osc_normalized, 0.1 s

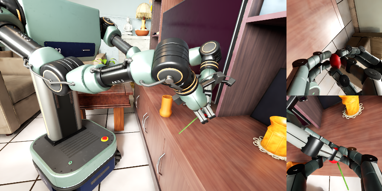R 699 68 157, 26 70 -66, 68 -62 -39, 22, tips 0 -21 145, 12 16 146, -12 20 147. L 703 79 152, 17 -67 -73, 8 -73 68, 18, tips 0 20 145, 12 -14 146, -12 -14 146. Camera 740 -346 346, -50 78 -37, 83 56 5

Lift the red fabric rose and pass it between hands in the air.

[0.000, 0.000, 0.000, 0.000, 0.000, 0.000, 0.55, 0.000, -0.010, 0.000, 0.000, 0.010, 0.000, 0.000, 0.009, 0.001, 0.000, 0.000, 0.000, 0.000, 0.000, 0.000, 0.96, 0.000, 0.000, 0.000, 0.000, 0.000, 0.000, 0.000, 0.000, 0.000]
